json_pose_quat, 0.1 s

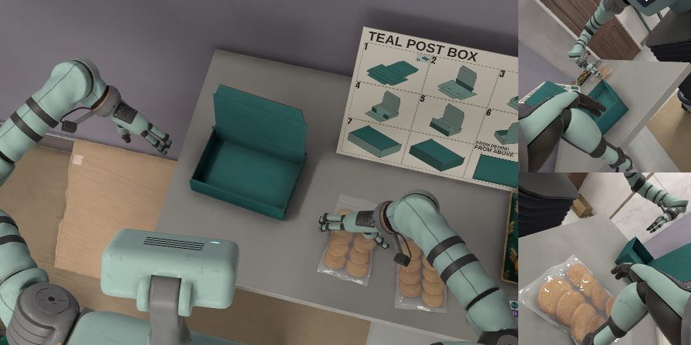R 471 -248 28, 0 0 -100, 7 100 0, 81, tips 13 -27 93, 18 106 93, 3 106 95. L 543 210 103, -2 -17 -98, 11 98 -17, 75, tips 12 5 105, 18 -83 106, 3 -83 106. Base. Camera -71 -190 1413, 42 11 -90, 24 -97 0
{"right": {"position": [0.471, -0.248, 0.028], "rotation": [0.001, 0.035, 0.999, 0.000], "gripper": 0.081, "thumb": [0.013, -0.027, 0.093], "index": [0.018, 0.106, 0.093], "middle": [0.003, 0.106, 0.095]}, "left": {"position": [0.543, 0.210, 0.103], "rotation": [0.005, -0.056, -0.995, 0.088], "gripper": 0.075, "thumb": [0.012, 0.005, 0.105], "index": [0.018, -0.083, 0.106], "middle": [0.003, -0.083, 0.106]}, "base": [0.000, 0.000, 0.000]}

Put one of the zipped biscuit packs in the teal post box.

{"right": {"position": [0.471, -0.248, 0.011], "thumb": [0.013, -0.016, 0.100], "index": [0.018, 0.094, 0.101], "middle": [0.003, 0.094, 0.103]}, "left": {"thumb": [0.012, 0.004, 0.105], "middle": [0.003, -0.084, 0.106]}}
